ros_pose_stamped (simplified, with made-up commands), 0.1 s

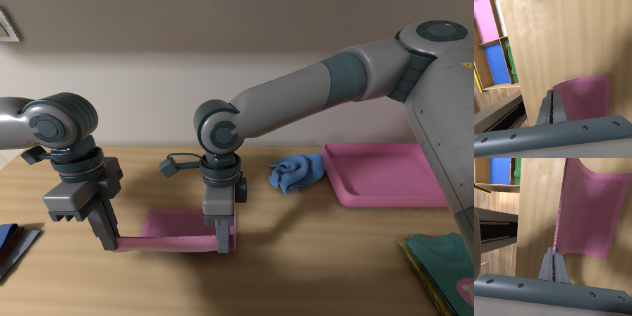R 340 29 885, -25 0 -97, 97 0 -25, 3. L 340 259 896, -25 0 -97, 97 0 -25, 3. Base. Head 0 42. Camera 138 2 1313, 74 0 -67, 0 -100 0
right_pose: {position: {x: 0.3402, y: 0.0292, z: 0.8850}, orientation: {x: -0.702, y: -0.701, z: 0.091, w: 0.090}}
right_gripper: {position: 0.0032}
left_pose: {position: {x: 0.3404, y: 0.2595, z: 0.8957}, orientation: {x: -0.701, y: -0.701, z: 0.091, w: 0.090}}
left_gripper: {position: 0.0030}
base: {forward: 0.0000, left: 0.0000, turn_left: 0.000}
head: {pan: 0.001, tilt: 0.733}

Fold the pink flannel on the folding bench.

right_pose: {position: {x: 0.3484, y: 0.0291, z: 0.8843}, orientation: {x: -0.700, y: -0.699, z: 0.104, w: 0.102}}
right_gripper: {position: 0.0000}
left_pose: {position: {x: 0.3476, y: 0.2595, z: 0.8947}, orientation: {x: -0.700, y: -0.699, z: 0.104, w: 0.102}}
left_gripper: {position: 0.0014}
base: {forward: 0.0001, left: 0.0000, turn_left: 0.000}
